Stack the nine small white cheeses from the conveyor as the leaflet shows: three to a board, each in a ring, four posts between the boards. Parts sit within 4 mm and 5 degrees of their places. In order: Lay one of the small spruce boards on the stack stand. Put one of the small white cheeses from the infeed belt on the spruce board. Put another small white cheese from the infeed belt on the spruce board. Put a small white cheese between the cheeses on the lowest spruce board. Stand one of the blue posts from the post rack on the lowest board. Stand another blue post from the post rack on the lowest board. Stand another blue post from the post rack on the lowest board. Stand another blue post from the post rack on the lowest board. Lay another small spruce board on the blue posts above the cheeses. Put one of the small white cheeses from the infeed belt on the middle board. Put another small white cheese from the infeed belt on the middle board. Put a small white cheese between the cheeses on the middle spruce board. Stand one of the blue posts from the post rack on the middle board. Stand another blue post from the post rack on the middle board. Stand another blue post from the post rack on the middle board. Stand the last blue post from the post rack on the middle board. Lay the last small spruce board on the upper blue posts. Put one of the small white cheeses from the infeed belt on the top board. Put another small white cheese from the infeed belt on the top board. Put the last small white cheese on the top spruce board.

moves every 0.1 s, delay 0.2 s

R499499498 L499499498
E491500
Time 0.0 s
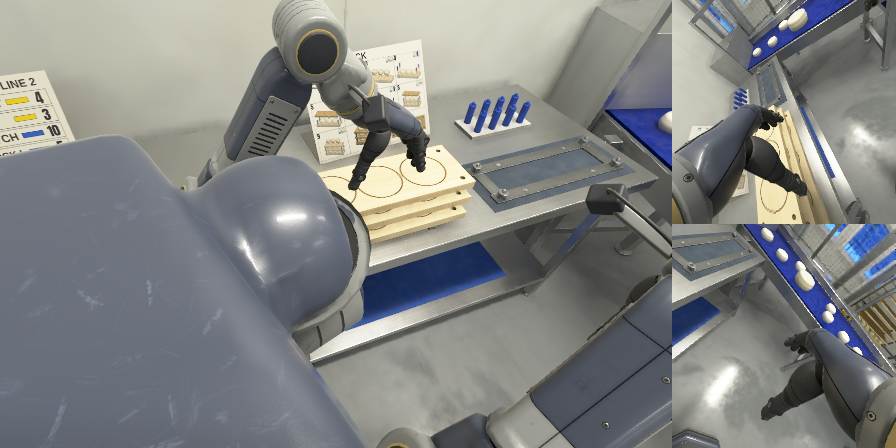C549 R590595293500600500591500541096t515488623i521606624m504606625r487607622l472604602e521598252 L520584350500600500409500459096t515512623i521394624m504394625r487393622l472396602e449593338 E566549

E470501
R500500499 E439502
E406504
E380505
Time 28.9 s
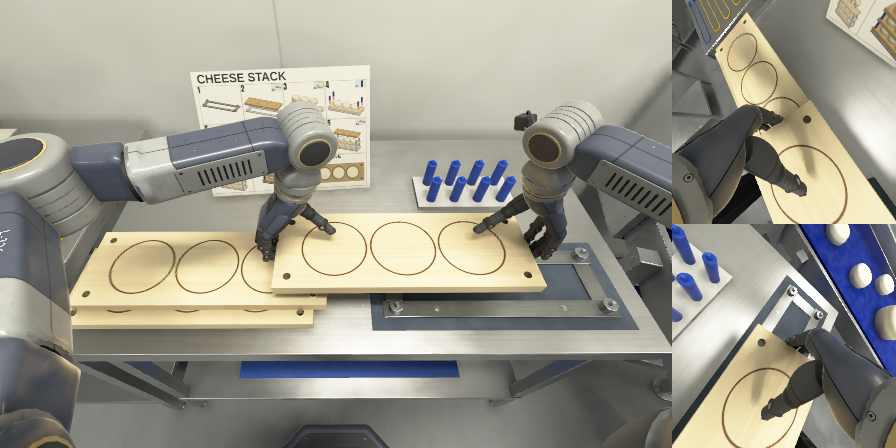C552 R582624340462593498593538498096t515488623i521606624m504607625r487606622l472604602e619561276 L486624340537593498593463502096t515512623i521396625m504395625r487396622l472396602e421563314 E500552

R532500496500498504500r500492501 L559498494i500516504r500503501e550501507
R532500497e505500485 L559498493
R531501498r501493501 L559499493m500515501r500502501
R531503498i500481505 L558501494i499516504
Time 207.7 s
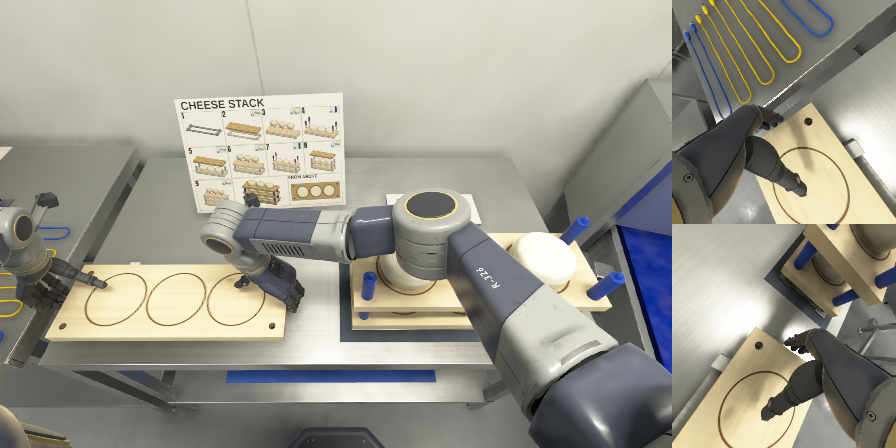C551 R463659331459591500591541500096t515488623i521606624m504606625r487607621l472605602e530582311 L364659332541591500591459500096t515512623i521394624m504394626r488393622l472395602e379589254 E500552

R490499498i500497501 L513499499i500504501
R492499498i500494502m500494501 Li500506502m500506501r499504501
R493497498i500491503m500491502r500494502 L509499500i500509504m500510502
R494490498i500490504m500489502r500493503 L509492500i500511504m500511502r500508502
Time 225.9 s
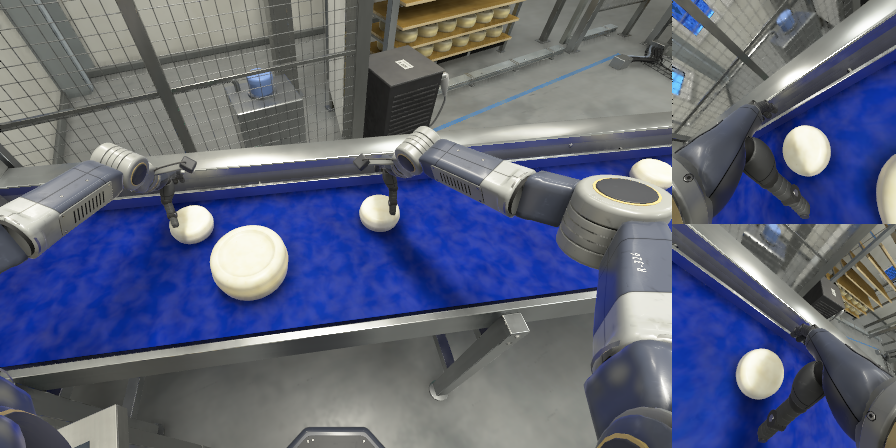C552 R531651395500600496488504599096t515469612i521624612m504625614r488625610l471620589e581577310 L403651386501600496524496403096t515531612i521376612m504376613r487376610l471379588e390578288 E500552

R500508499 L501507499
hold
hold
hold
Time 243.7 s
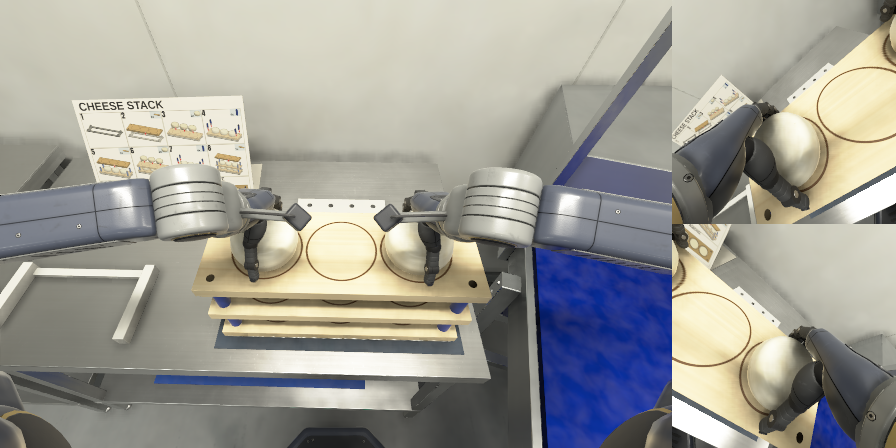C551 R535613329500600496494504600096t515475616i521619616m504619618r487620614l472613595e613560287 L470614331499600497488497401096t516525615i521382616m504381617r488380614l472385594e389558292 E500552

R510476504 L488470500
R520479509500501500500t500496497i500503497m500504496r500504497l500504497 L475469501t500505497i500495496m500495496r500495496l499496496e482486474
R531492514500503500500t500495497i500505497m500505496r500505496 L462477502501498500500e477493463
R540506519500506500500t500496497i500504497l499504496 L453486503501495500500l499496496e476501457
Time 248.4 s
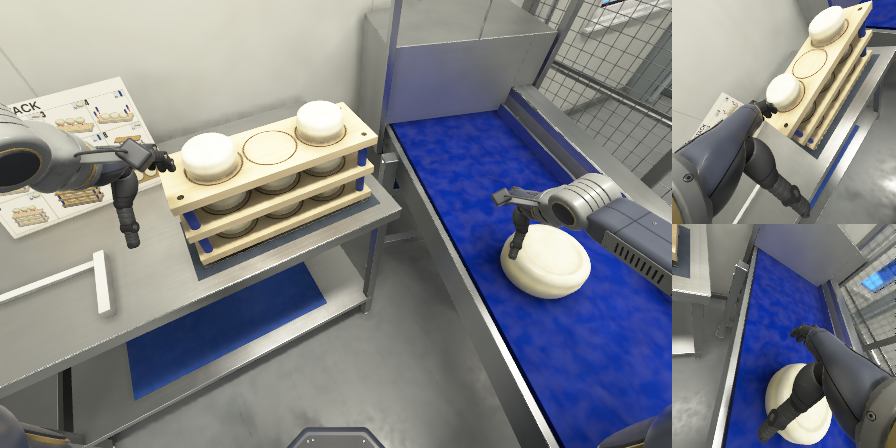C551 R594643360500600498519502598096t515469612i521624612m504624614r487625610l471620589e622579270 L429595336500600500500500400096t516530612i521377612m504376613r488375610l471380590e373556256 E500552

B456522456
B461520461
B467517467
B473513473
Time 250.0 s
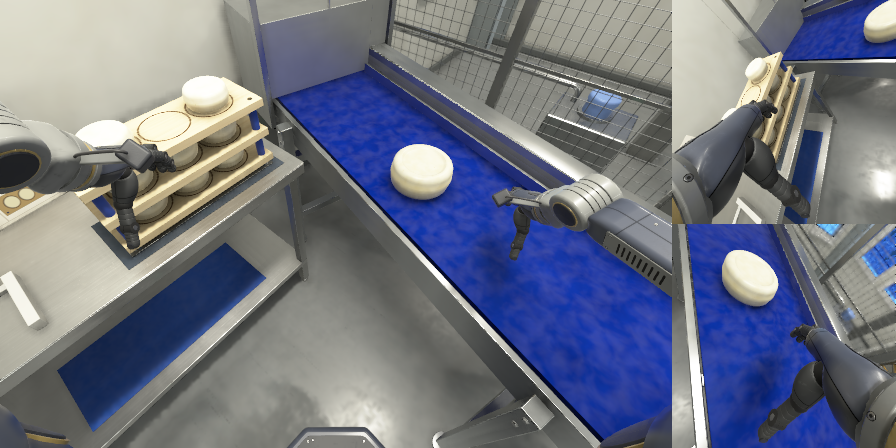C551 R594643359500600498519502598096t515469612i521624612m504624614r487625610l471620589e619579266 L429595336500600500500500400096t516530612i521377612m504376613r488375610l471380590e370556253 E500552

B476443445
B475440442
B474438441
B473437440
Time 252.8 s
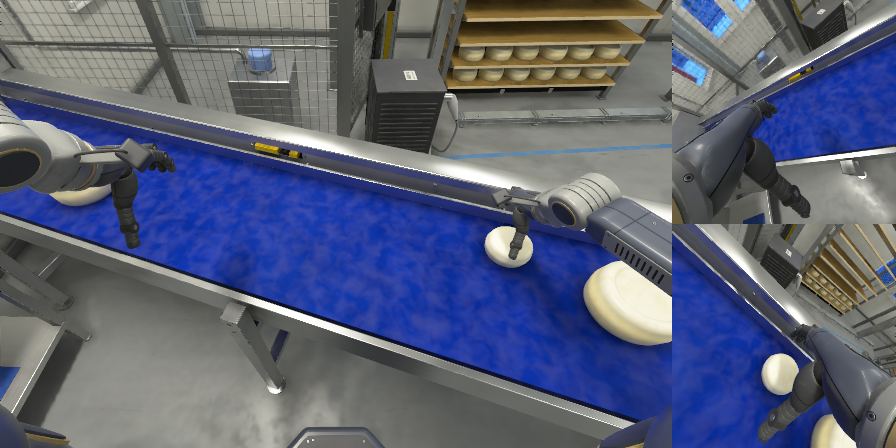C551 R594643360500600498520502598096t515469612i521624612m504624614r487625610l471620589e622579263 L429595336500600500500500400096t516530612i521377612m504376613r488375610l471380590e373556254 E500552

R530519515499511500500
R527520514500507500500e493506513
R520519510500503500500
R511516505
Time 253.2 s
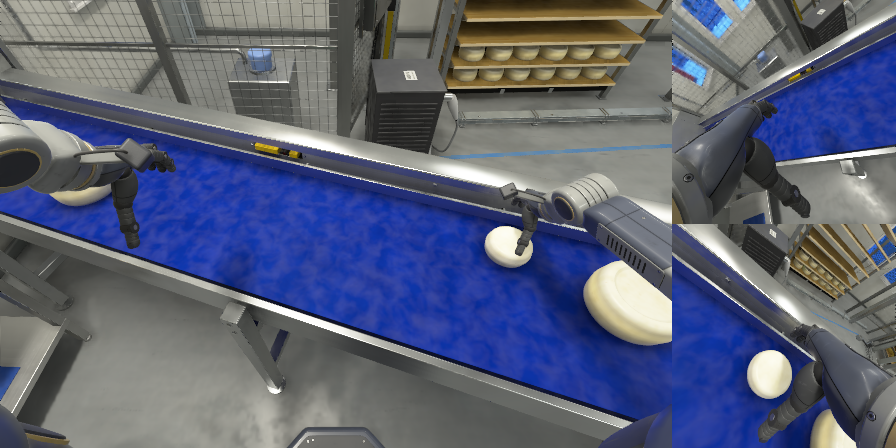C551 R606651366499600497533504594096t515469612i521624612m504624614r487625610l471620589e619582267 L429595336500600500500500400096t516530612i521377612m504376613r488375610l471380590e372556254 E500552

R503513501
R500508499
hold
hold
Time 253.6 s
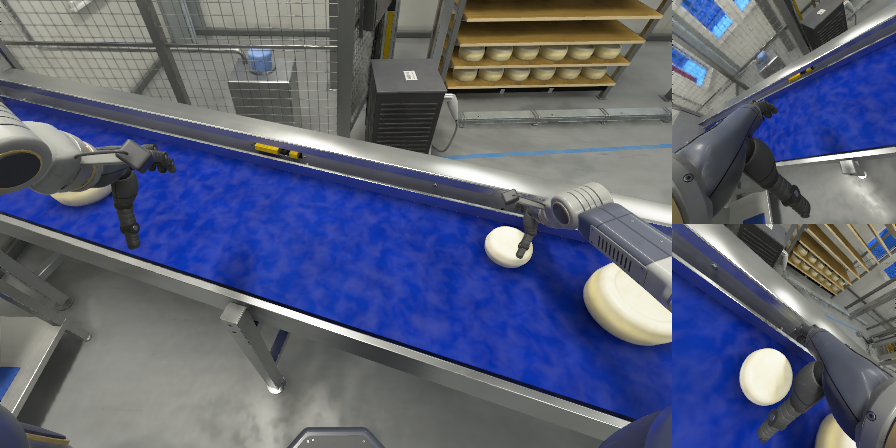C551 R610658369499600496534504594096t515469612i521624612m504624614r487625610l471620589e617585270 L429596336500600500500500400096t516530612i521377612m504376613r488375610l471380590e373556254 E500552

hold
R500507499
R500516499
R500522498
R501526498e493512504
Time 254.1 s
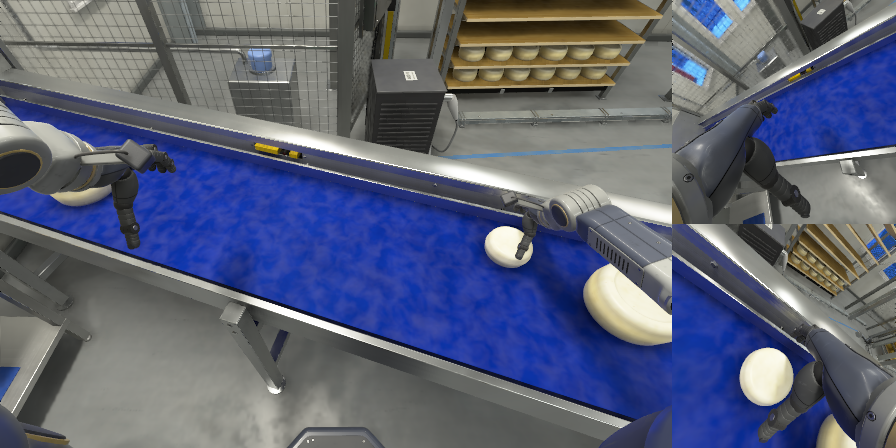C551 R610659369499600497534504594096t515469612i521624612m504624614r487625610l471620589e617586270 L429596336500600500500500400096t516530612i521377612m504376613r488375610l471380590e373556254 E500552

R500527498501500500500e493511505
R500524499
R500518499
R500511499
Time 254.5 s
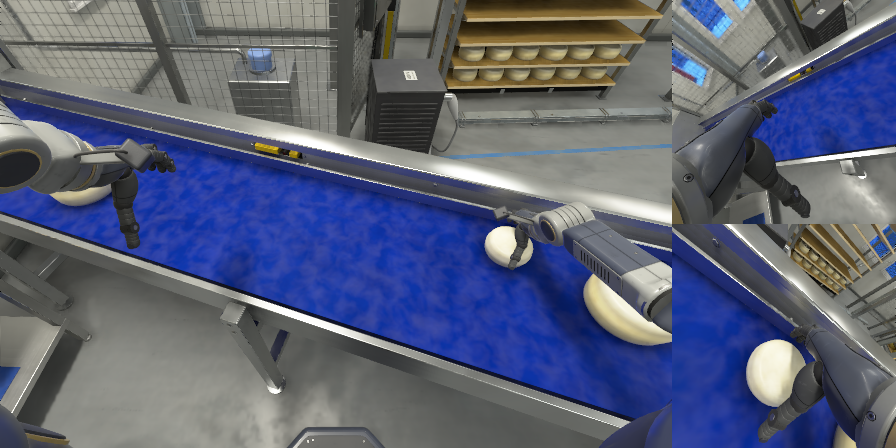C551 R611671368499600497534503594096t515469612i521624612m504624614r487625610l471620589e614591272 L429595336500600500500500400096t516530612i521377612m504376613r488375610l471380590e373556254 E500552

R500505499
hold
hold
Rt500504502i500496503m500496503r500496503l501497503
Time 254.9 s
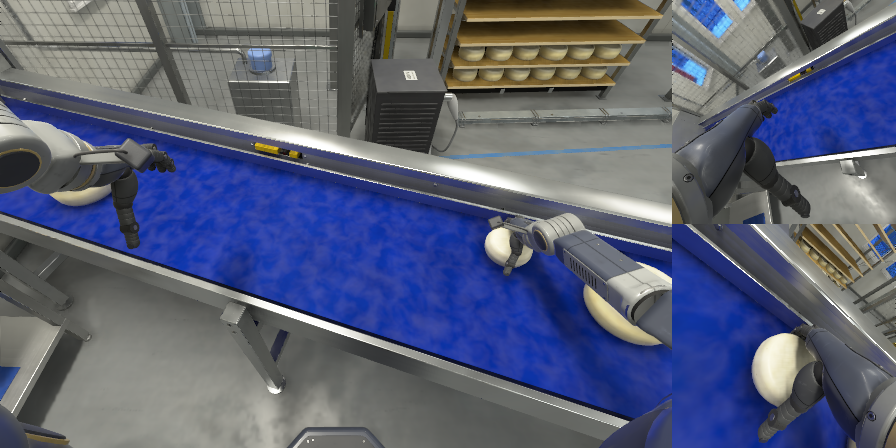C551 R611677368499600497534503594096t515469612i521624612m504624614r487625610l471620589e612594272 L429595336500600500500500400096t516530612i521377612m504376613r488375610l471380590e373556254 E500552

Rt500510506i500488508m500488508r500488509l501490509
Rt500511507i500488508m500488508r500488508l501490509
Ri500499501m500488508r500488508l500489508
Rt500500501i500504497m500488505r500488505l500490507
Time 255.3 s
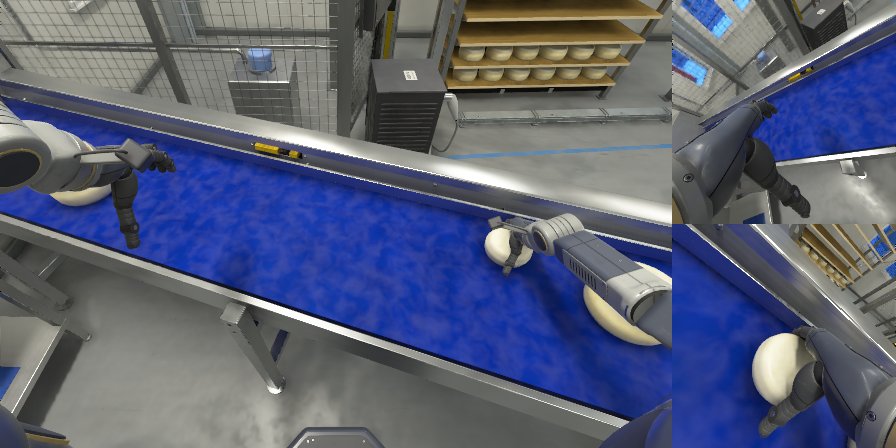C551 R611677369499600498534503594096t515476616i521618617m504616619r487618615l472614595e612594272 L429595336500600500500500400096t516530612i521377612m504376613r488375610l471380590e373556254 E500552

Rt500492495i500497501m500500499r500496502l500497502
Rt500503500i500489505m500498499
Rt501517505i499483507m500496499
Rt502529509i499481507m500491502r500500501l500501500
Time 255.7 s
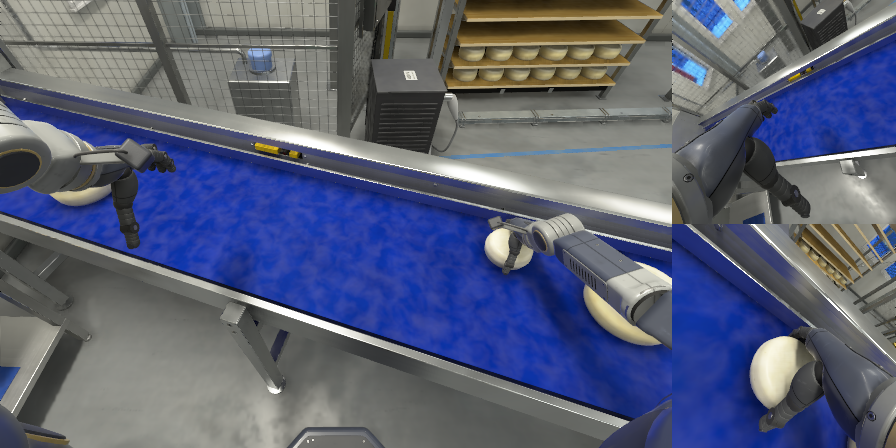C551 R611677368499600497534503594096t515477618i521619616m504609624r487606621l472605602e612594272 L429595336500600500500500400096t516530612i521377612m504376613r488375610l471380590e373556254 E500552

Ri499483505m500491502
Rt501522505i499482506m501490503r500497501l500499501
Rt500524504i499478506m501487503r500494500l500497502
R499499499t500524504
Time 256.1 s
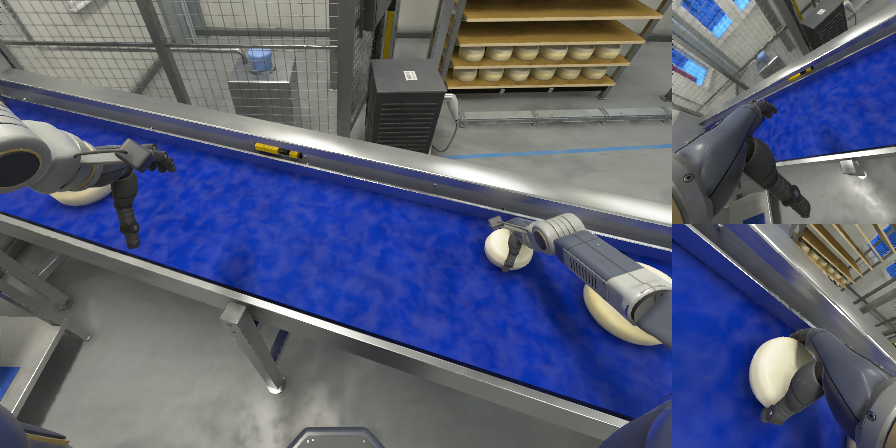C551 R611676368499600497534503594096t515486621i521609621m503607624r487608622l472605602e612594273 L429595336500600500500500400096t516530612i521377612m504376613r488375610l471380590e373556254 E500552

R499491499i499477506
R500481500r500495501
R501470500
R500465499e510483498
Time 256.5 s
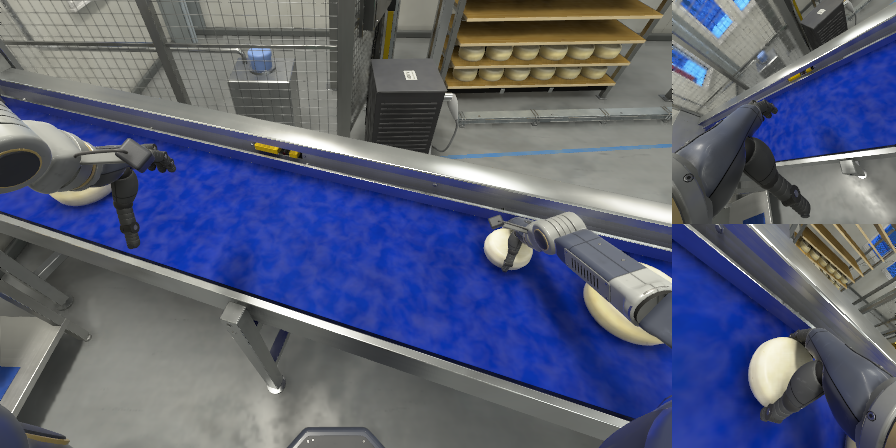C552 R610675368499600497534503594096t516487621i522609622m504606625r487602622l472602604e612594272 L429595336500600500500500400096t516530612i521377612m504376613r488375610l471380590e372556254 E500552

R499471499e507486501
R500481499t497524503e504491501
R499490499e502494501
hold
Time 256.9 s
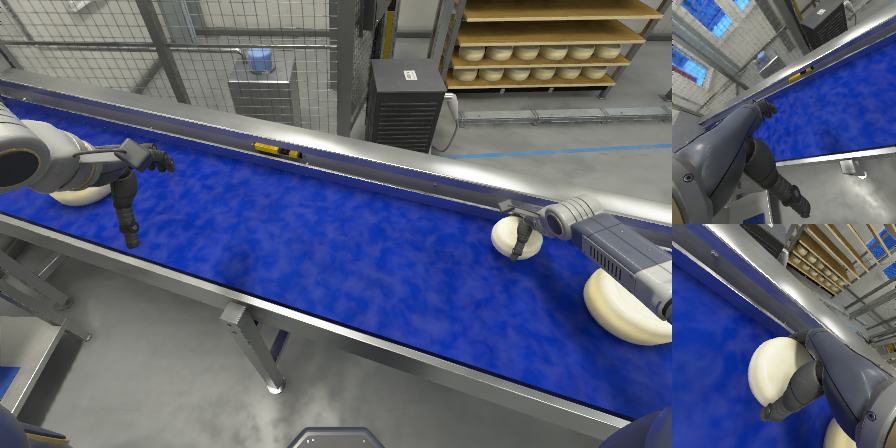C551 R611663368499600497534503594096t517487622i522610622m504606625r487601622l472602604e616588270 L429595336500600500500500400096t516530612i521377612m504376613r488375610l471380590e372556254 E500552

hold
Rt496522503m500487501r501495501
R498496499500499500500 L499499499
R491492498500498500500 L497498507500503500500
R481485496500497500500 L496497516500507500500
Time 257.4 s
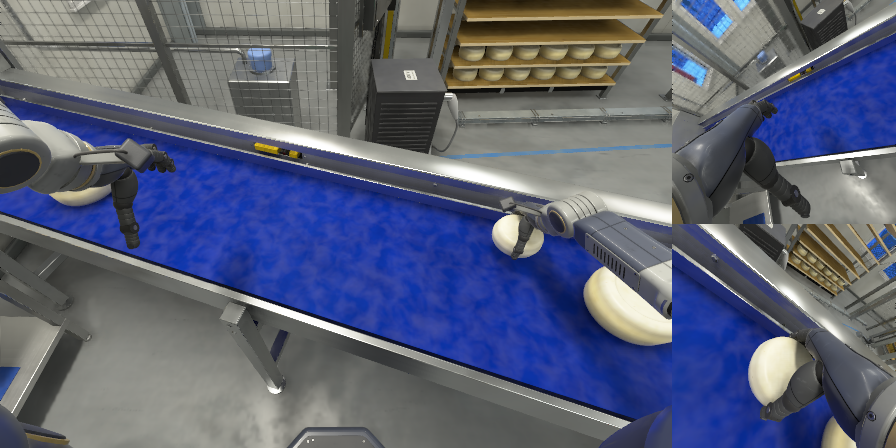C552 R610662368499600497534503594096t517488622i522610621m504606625r487601622l472602604e616587270 L429595336500600500500500400096t516530612i521377612m504376613r488375610l471380590e372556254 E500552

R469478493500496500500t495522502i499476506 L494496527500511500500
R460474492500495500500i499477506e503492500 L491496534500514500500
R457472491500494500500i499478506e502490504 L492496533501514500500
R456471491500494500500e501490507 L493496528501511500500
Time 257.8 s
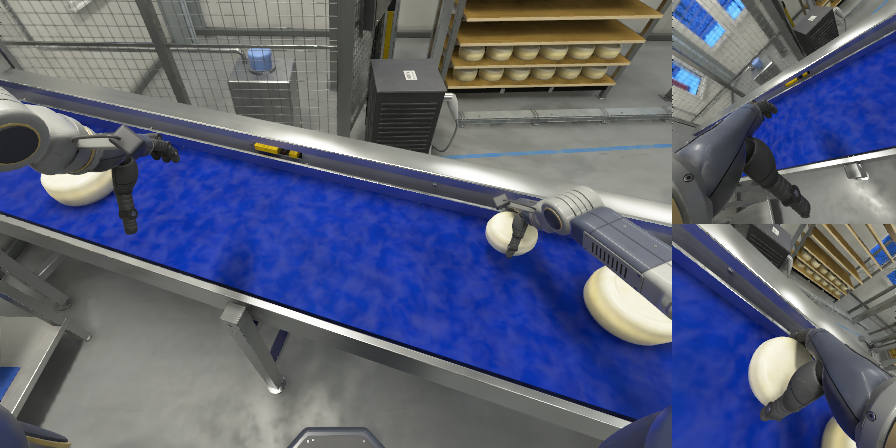C551 R602656367499600497530503595096t516487622i522611621m504607625r487602622l472602604e617586269 L427594344500600500490500401096t516530612i521377612m504376613r488375610l471380590e373558259 E500552

R456471490500494500500e500489510 L495496519501508500500
R456471490500494500500t494519502e498489513 L497497511501505500500
R456471490500494500500e496491515 L499498504
R456471491500494500500i498474508m501484502r502492502e495489518 L499499500
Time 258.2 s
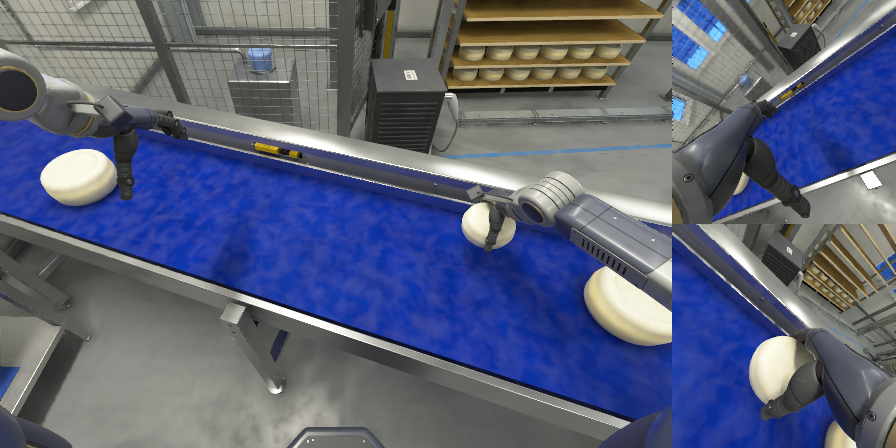C552 R583645363499600497521503598096t516488623i522613620m504609625r487604622l472602604e618581270 L424593356500600500472500404096t516530612i521377612m504376613r488375610l471380590e375559267 E500552

R457471491499494500500t494519502i498473508e493488521 L499499499500500500500
R457471491499494500500e491487523
R456472491500494501500t495519502i498472508r502494501e488489524
R456471491500494500500e487488525
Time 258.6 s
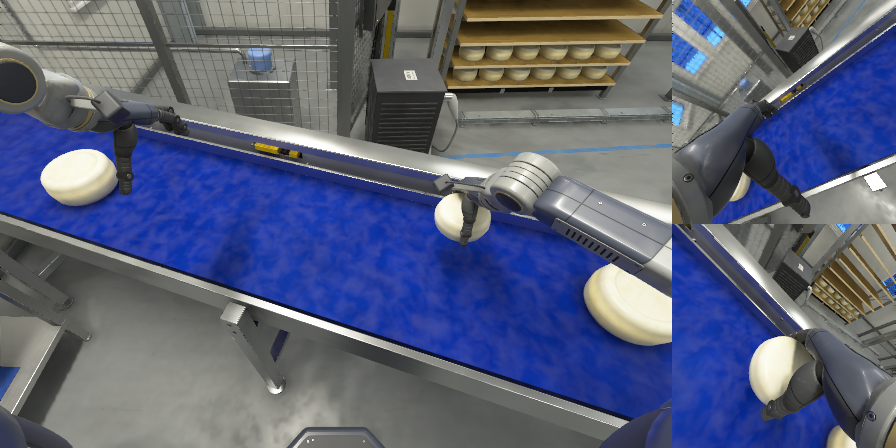C552 R566634360500600497513503599096t515487622i522614620m504608625r487603622l472602604e616577278 L424592358500600500471500404096t516530612i521377612m504376613r488375610l471380590e376560268 E500552

R457471490500494500500e483487527
R457471491500494500500e482485527
R457471491500494500500e480485527 L500500498
R457471491500494500500t496518502r501493501e477485527
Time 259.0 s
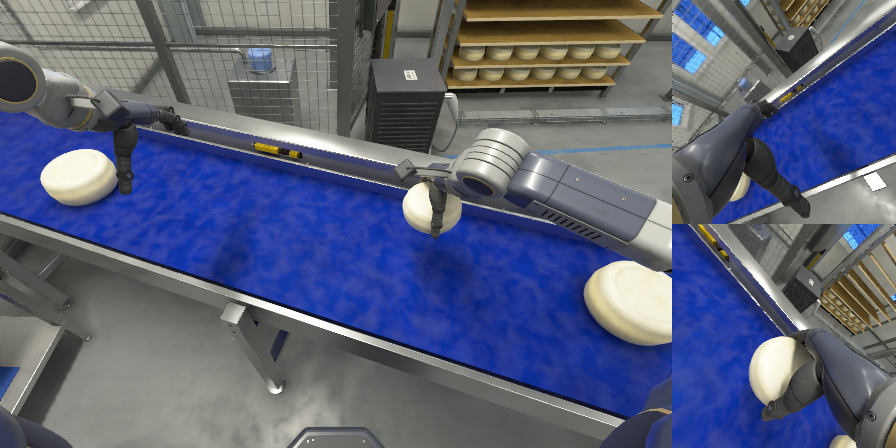C552 R544620356500600497503503600096t515487622i523614620m504608625r488603622l472602604e611571288 L424592358500600500470500404096t516530612i521377612m504376613r488375610l471380590e376559268 E500552

R457471490500494500500e475484526
R457471490500494500500e472485525
R457471491500494501500e469482524
R459472491500494500500e469483521
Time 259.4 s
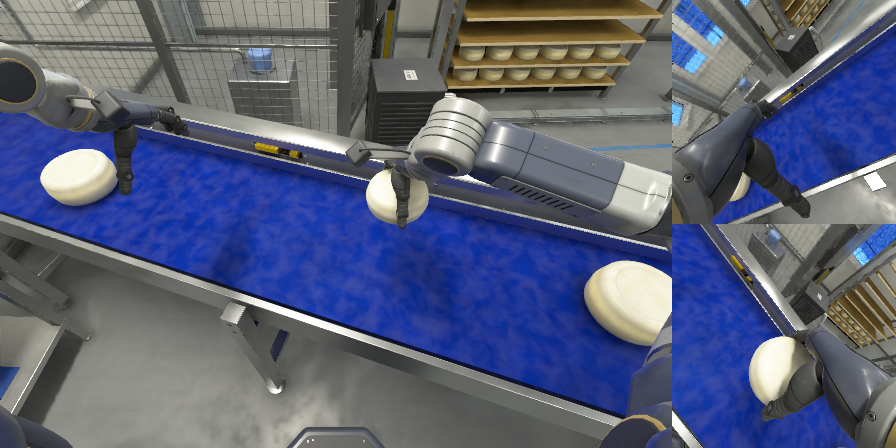C552 R525608352501600497494503600096t515487622i523614620m504608625r488603622l472602604e601564300 L424593358500600500471500404096t516530612i521377612m504376613r488375610l471380590e376560268 E500552

R463475491500495500500t497518502i497471507r501492502e469486518
R469478493500496501500e474486513
R478485494500497500500
R487489496500498500500
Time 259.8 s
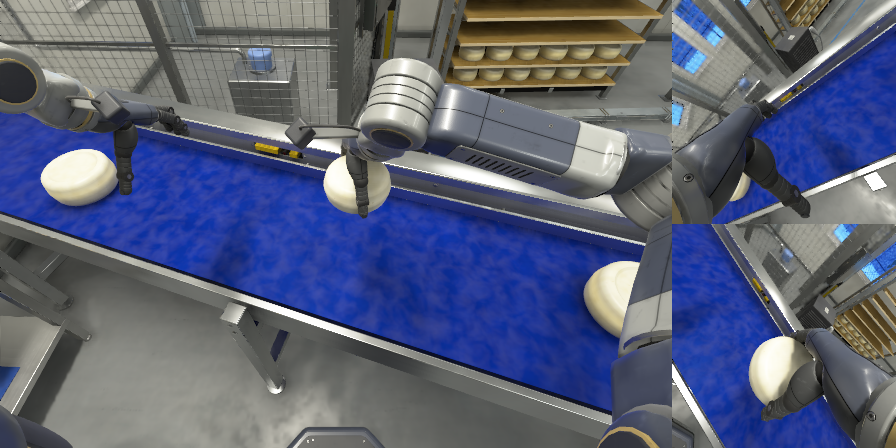C552 R507597349501600497485503599096t515487622i523614621m504608625r488603622l472602604e587558310 L424593358500600500471500404096t516530612i521377612m504376613r488375610l471380590e376560268 E500552

R495493498
hold
hold
hold
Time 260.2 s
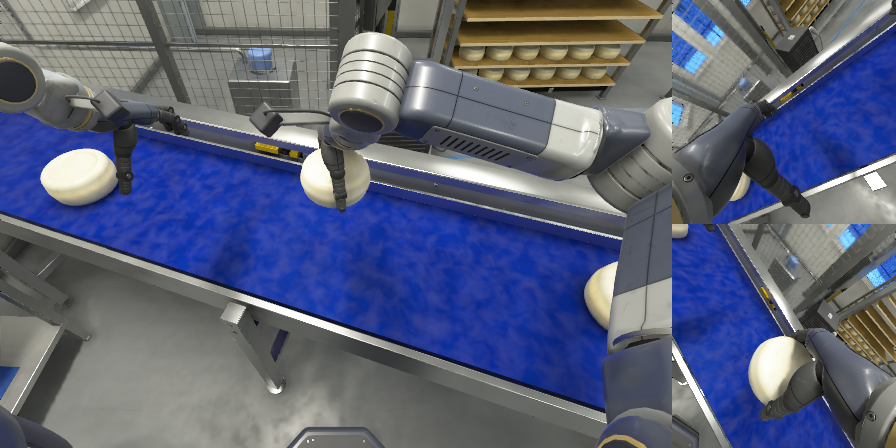C552 R499592347501600496482504598096t516487622i522612621m504608625r487603623l472602604e581554312 L424593358500600500471500404096t516530612i521377612m504376613r488375610l471380590e376559268 E500552

hold
hold
hold
R502498498 L502498498
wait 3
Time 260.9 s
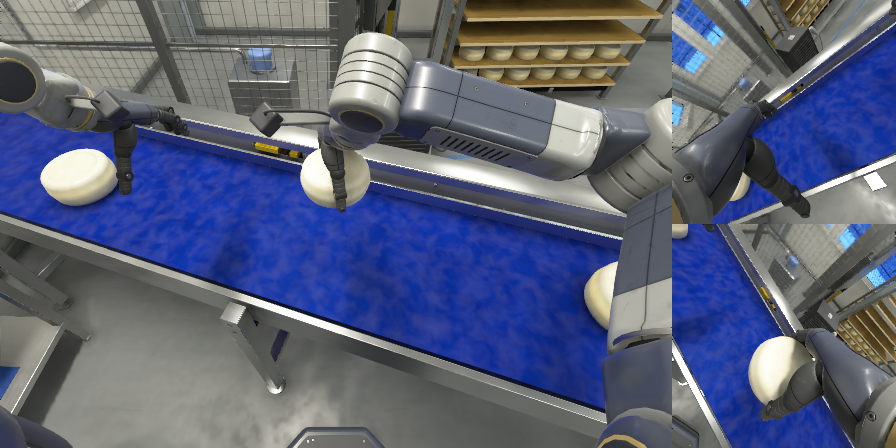C552 R499592347501600496482504598096t516487622i522612621m504608625r487603623l472602604e582554312 L424592358500600500471500404096t516530612i521377612m504376613r488375610l471380590e376559268 E500552

L501499499
B501504503
B503510509
B504517515
B506524521
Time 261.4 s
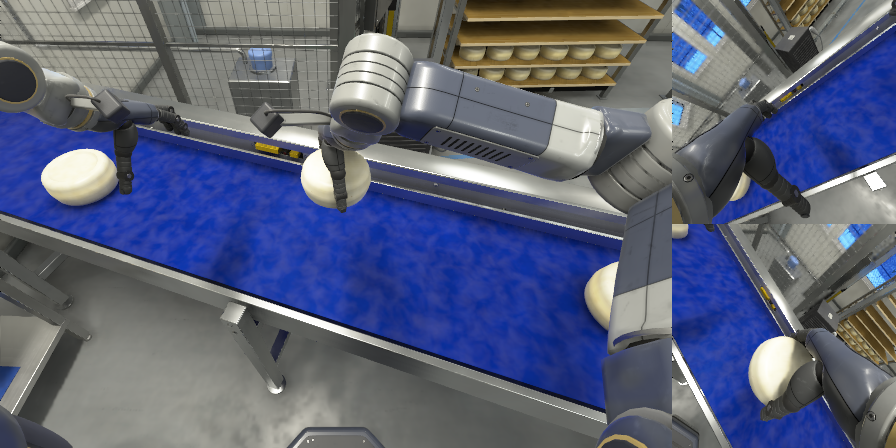C552 R499592347501600496482504598096t516487622i522612621m504608625r487603623l472602604e581554312 L424592358500600500471500404096t516530612i521377612m504376613r488375610l471380590e376559268 E500552

B508530526
Ri498472507r502492502 B509536531
B510542537
B511547541
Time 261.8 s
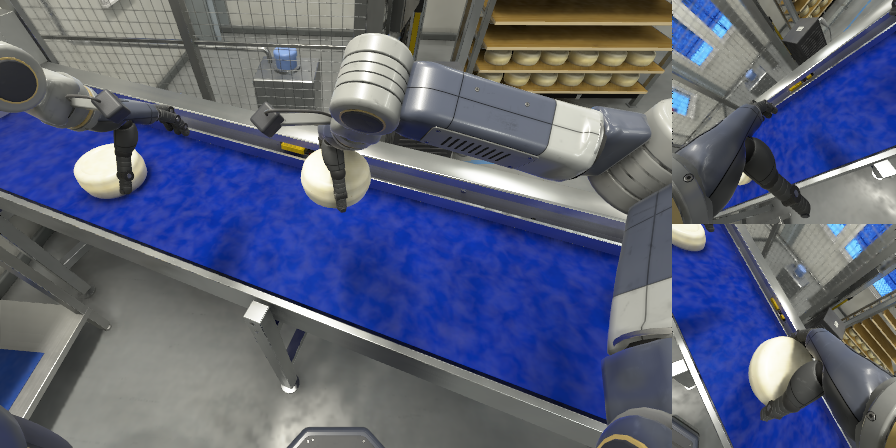C552 R499592347500600496482504598096t516487622i522612621m504608625r487603623l472602604e581554312 L424592358500600500471500404096t516530612i521377612m504376613r488375610l471380590e375559268 E500552

B512551545
Rm500486501r502493501 B512555548
B513559551
B513561553
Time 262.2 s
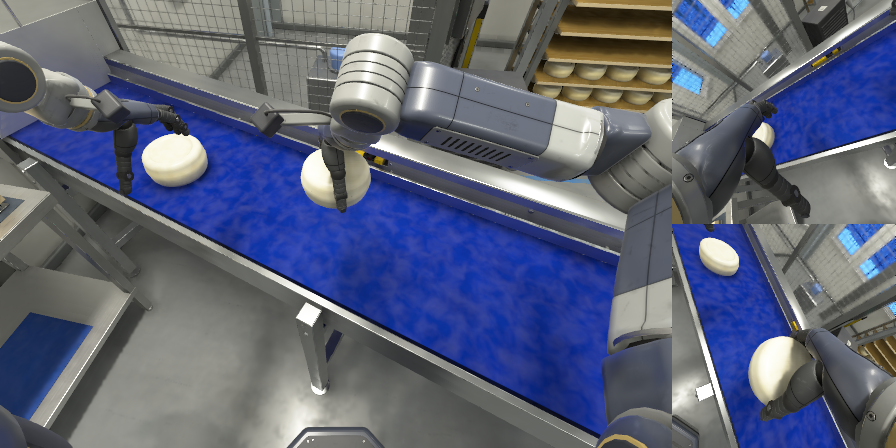C552 R499593347501600496482504598096t516487622i522612621m504608625r488603623l472602604e581554312 L424592358500600500471500404096t516530612i521377612m504376613r488375610l471380590e376559268 E500552

B513562554
B514563555
B514563555
B513562554
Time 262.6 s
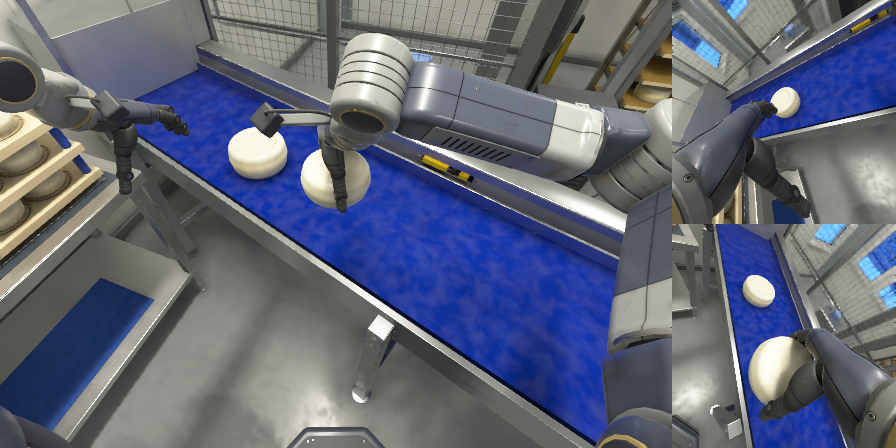C552 R499593347501600496482504598096t516487622i522612621m504608625r488603623l472602604e576554314 L424592358500600500471500404096t516530612i521377612m504376613r488375610l471380590e372559266 E500552

B513560552
R502497497 B513557550
Ri498470507m501486501 B512554547
B511551544
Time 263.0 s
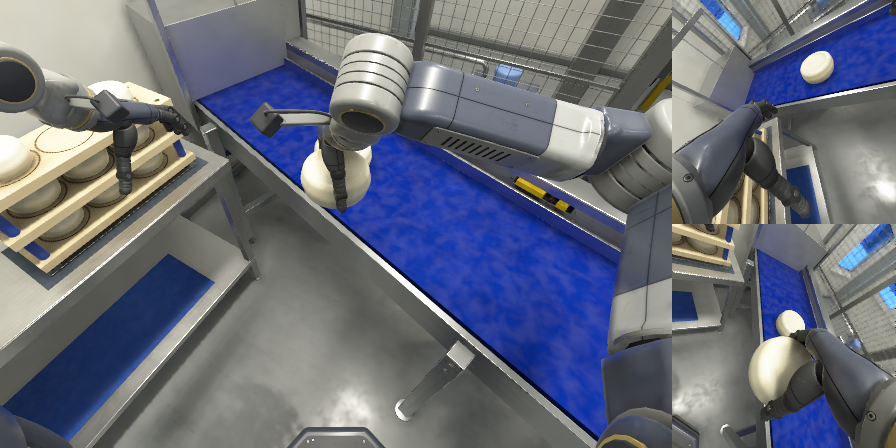C552 R500593347501600496482504598096t516487622i522612621m504608625r488603623l472602604e582554312 L425592358500600500471500404096t516530612i521377612m504376613r488375610l471380590e377559267 E500552

B511546540
B510541536
B509535531
B507529526
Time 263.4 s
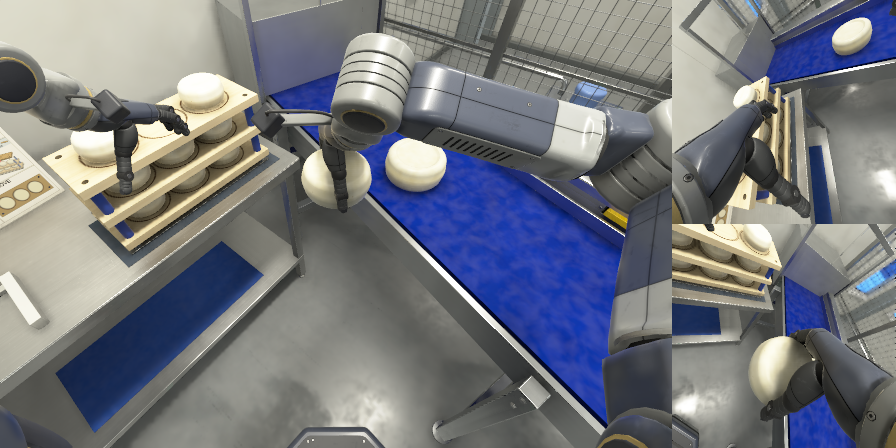C552 R500592347501600496482504598096t516487622i522612621m504608625r488603623l472602604e583554312 L425592358500600500470500404096t516530612i521377612m504376613r488375610l471380590e377559268 E500552

B505522520
B504516514
B503509508
B502502503
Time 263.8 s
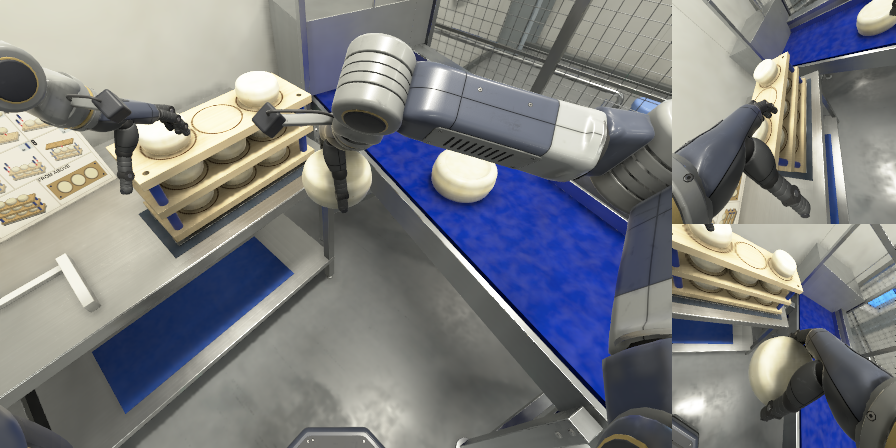C552 R500592347501600496482504598096t516487622i522612621m504608625r488603623l472602604e583554312 L425593358500600500471500404096t516530612i521377612m504376613r488375610l471380590e378559268 E500552

B505497505
B511493511
B517489518
B524485525
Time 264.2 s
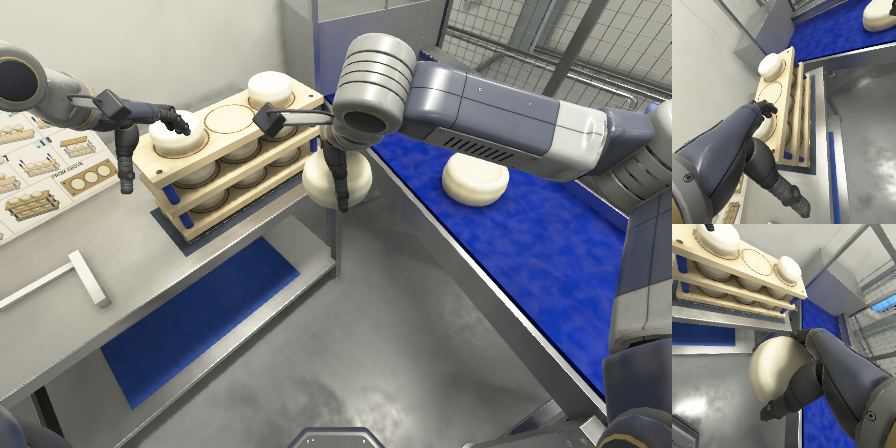C551 R500592347501600496482504598096t516487622i522612621m504608625r488603623l472602604e583554313 L425592358500600500470500404096t516530612i521377612m504376613r488375610l471380590e377559269 E500552

B530482531
Ri498469507m500487501r501494501 B535479537
B540477542
B544474546
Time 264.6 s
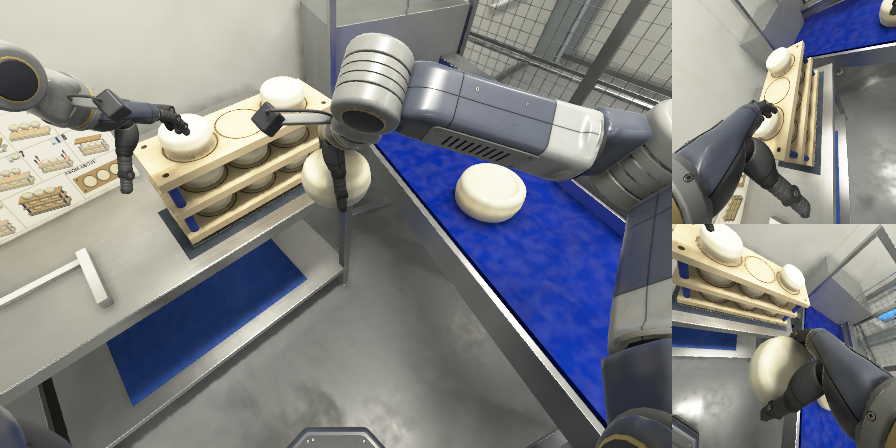C551 R500592348501600496482504598096t516487622i522612621m504608625r488603623l472602604e582554313 L425592359500600500471500404096t516530612i521377612m504376613r488375610l471380590e377559269 E500552

B548472550
B551471553
B553470555
B555469557
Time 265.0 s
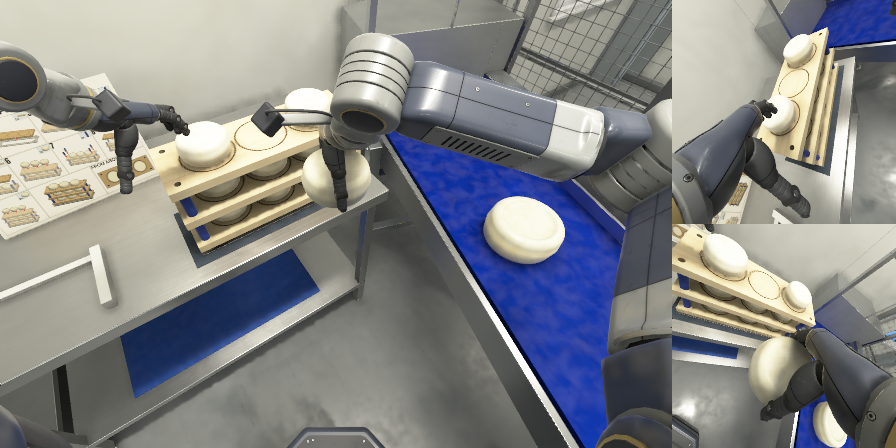C551 R500592347501600496482504598096t516487622i522612621m504608625r488603623l472602604e582554313 L424592358500600500471500404096t516530612i521377612m504376613r488375610l471380590e376559269 E500552

B556468558
B555468557
B554469556
B552470554
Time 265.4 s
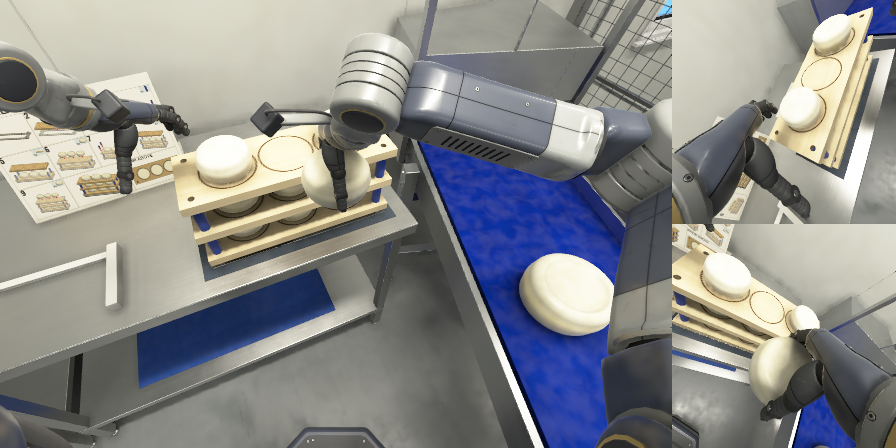C552 R500592347501600496482504598096t516487622i522612621m504608625r488603623l472602604e581554312 L424592358500600500471500404096t516530612i521377612m504376613r488375610l471380590e376559268 E500552

B549471552
B546473548
B543476544
B538478540
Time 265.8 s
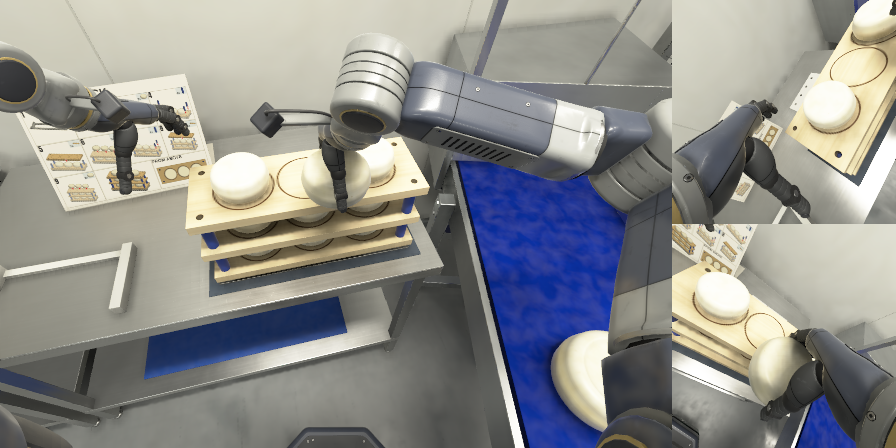C552 R500593347501600496482504598096t516487622i522612621m504608625r488603623l472602604e581554312 L424592358500600500471500404096t516530612i521377612m504376613r488375610l471380590e376559268 E500552

B532481534
B527484528
B521487522
B514490516
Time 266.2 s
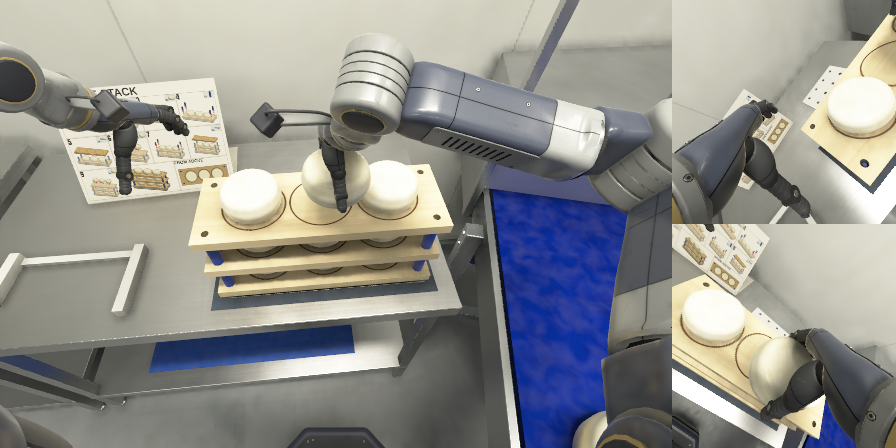C552 R500593347501600496482504598096t516487622i522612621m504608625r488603623l472602604e581554311 L424592357500600500471500404096t516530612i521377612m504376613r488375610l471380590e376559267 E500552

B508495509
hold
hold
hold
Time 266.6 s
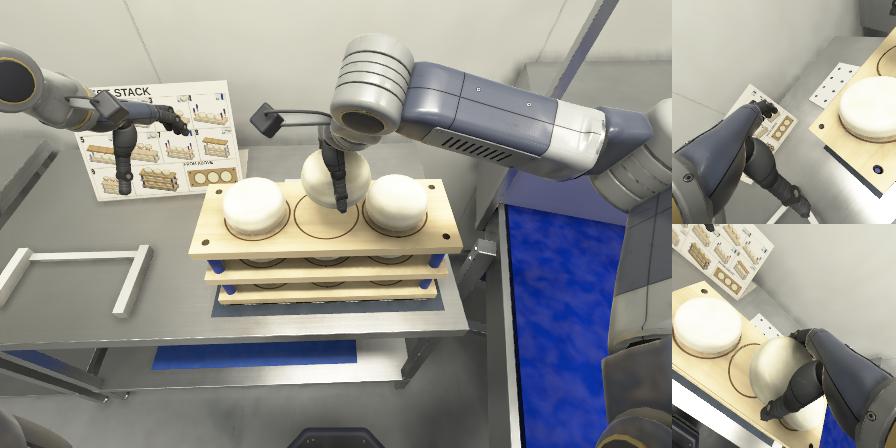C552 R499592346501600496482504598096t516487622i522612621m504608625r488603623l472602604e581554311 L424592357500600500471500404096t516530612i521377612m504376613r488375610l471380590e376559267 E500552

hold
hold
R499505502
R496512504500499500500
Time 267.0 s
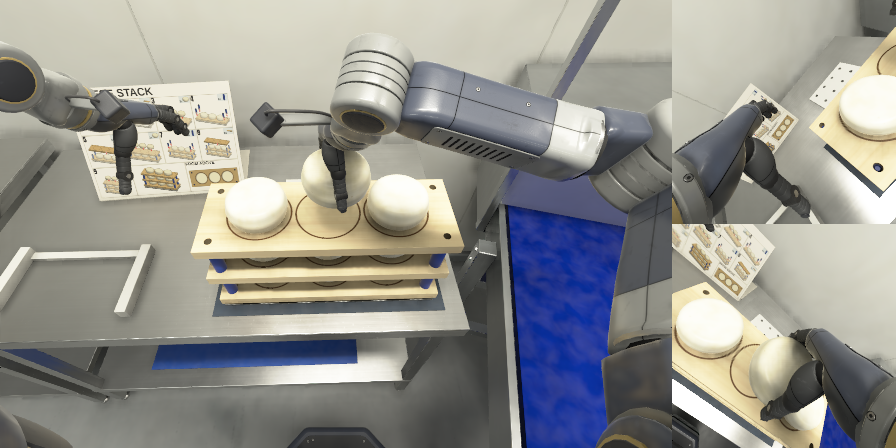C551 R500592347501600496482504598096t516487622i522612621m504608625r488603623l472602604e582554313 L424592358500600500471500404096t516530612i521377612m504376613r488375610l471380590e377559268 E500552

R494517505500498500500
R493520506501498501500
R495521504
R497520502e496510501
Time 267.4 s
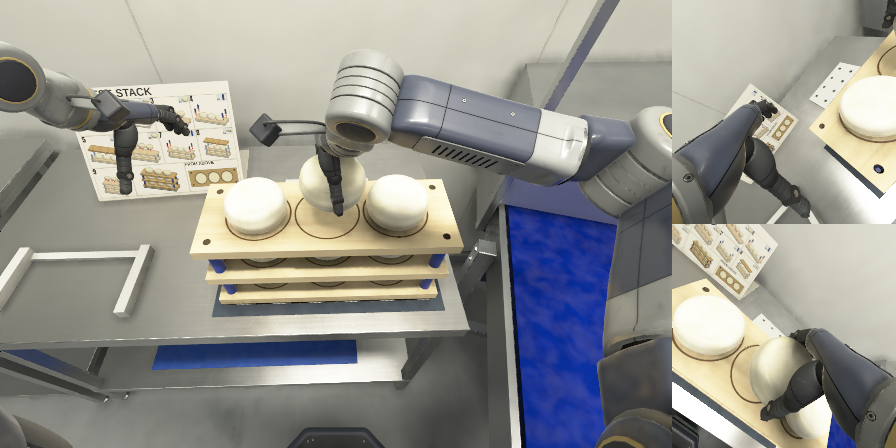C552 R498598349501600496480504598096t516487622i522612621m504608625r488603623l472602604e580557313 L424592358500600500470500404096t516530612i521377612m504376613r488375610l471380590e376559268 E500552

R499515501500500500500e500507500
R501509499e500504500
Re500502500
hold
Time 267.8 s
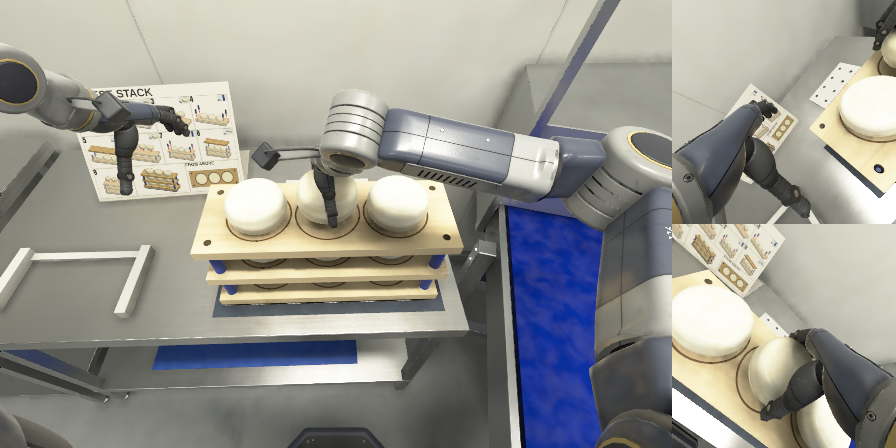C552 R496608351501600496479504598096t516487622i522612621m504608625r488603623l472602604e579563313 L424593358500600500470500404096t516530612i521377612m504376613r488375610l471380590e376560268 E500552

R501497499
hold
R501499499
R501503498
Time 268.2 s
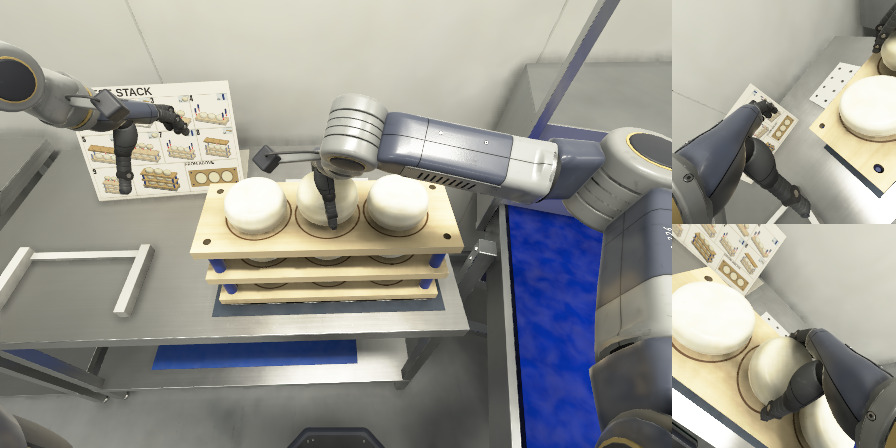C552 R496608351501600496479504598096t516487622i522612621m504608625r488603623l472602604e579563313 L424592358500600500471500404096t516530612i521377612m504376613r488375610l471380590e376559268 E500552

R500508498
R500509499
R501508499t498514503i499480506m501490501r501495501
R501504498t499505501i500492503m500497500r500498500
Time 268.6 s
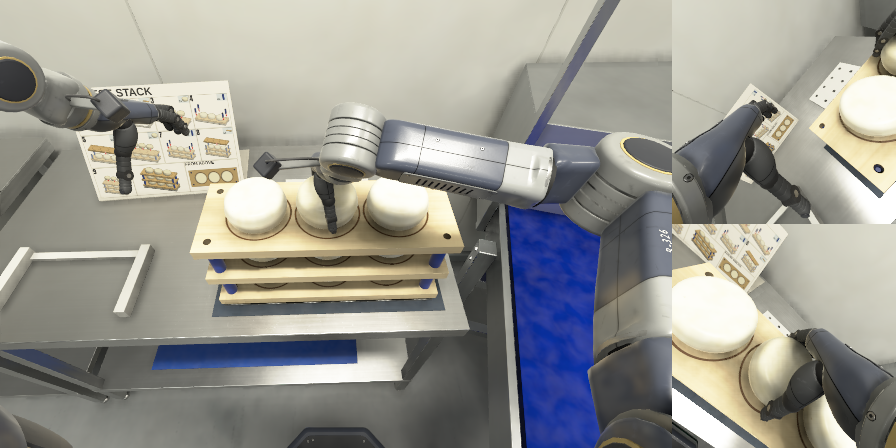C552 R495612351501600496479504598096t516487622i522612621m504608625r488603623l472602604e579564313 L424592358500600500471500404096t516530612i521377612m504376613r488375610l471380590e376559268 E500552

R501503498t500499500i499501500m500501500r500501500l500501500
Rt500499500i499502499m500502499r500502499l500502499
Rt500499500i499502498m500503498r500504499l500503498
Rt501501500i500502498m500504497r500505498l500505497
